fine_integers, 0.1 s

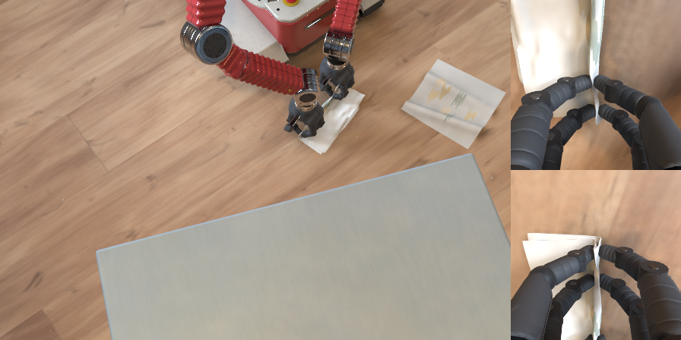R 458 -212 24, 0 0 -100, -95 -32 0, 0, tips 18 -6 148, 18 10 148, -18 7 148, -18 -8 148. L 409 -65 23, 0 0 -100, -95 -31 0, 0, tips 18 4 148, 18 -11 147, -18 -6 147, -18 10 148. Camera 1357 -884 2164, -37 20 -91, 58 81 -6
45825,-21154,2395,25515,-18322,-44,0,1835,-557,14786,1842,1022,14777,-1842,686,14808,-1842,-793,14784,40862,-6534,2331,25440,-18404,-44,0,1844,436,14758,1842,-1104,14729,-1842,-559,14742,-1842,1013,14752

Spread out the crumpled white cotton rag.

45631,-21256,2144,25516,-18319,-38,0,1834,739,14164,1842,-699,13976,-1842,-1081,13948,-1842,871,13942,40618,-6643,2084,25432,-18399,-44,0,1837,-722,14175,1842,471,14053,-1842,957,14010,-1842,-608,14066
